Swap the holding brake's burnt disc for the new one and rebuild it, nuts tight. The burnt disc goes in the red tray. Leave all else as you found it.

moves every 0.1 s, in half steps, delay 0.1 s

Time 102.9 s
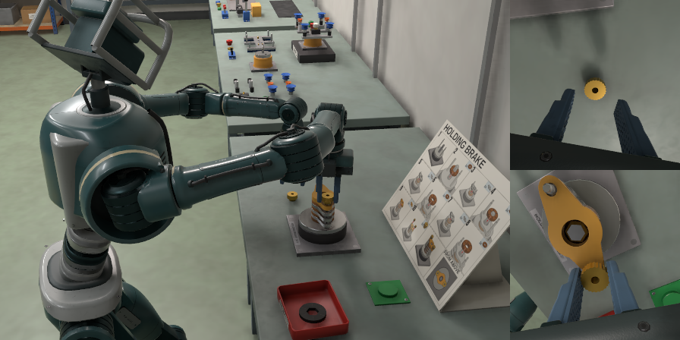C526 R540684577500600500595500469028e517618505 L522704632500600500402500522047e454653662

R498504498500610500500
R498504498500608500500
R498504498502608502500
R498504498502610502500
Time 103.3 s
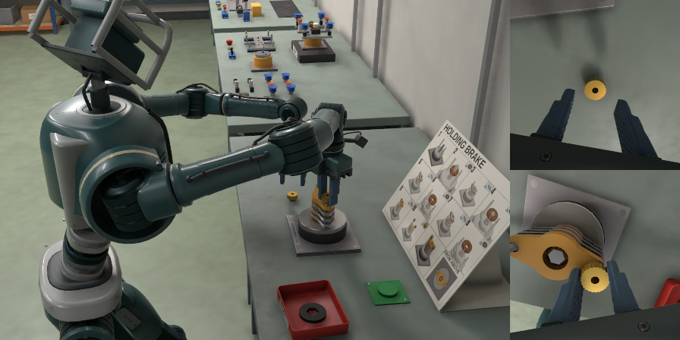C526 R540685577501600500543500410028e517615506 L522704632500600500402500522047e454653662

R498504498500610502500
R498504500500610500500
R498504500502610500500e493480507
R498504500502610502500
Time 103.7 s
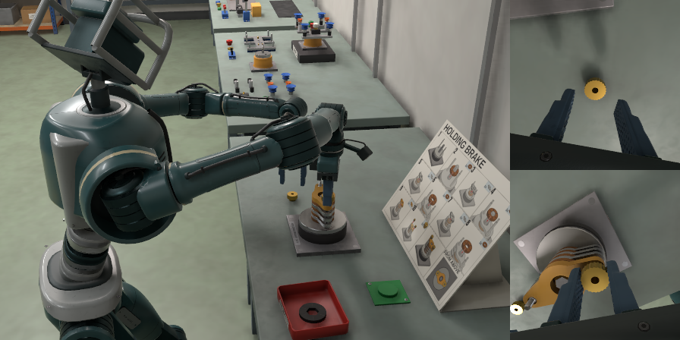C526 R540685577501600500463500407028e515612507 L522704632500600500402500522047e454653662

R498504500502608500500
R498504500500608500500
R498504500500602500500
R498504500502566500500
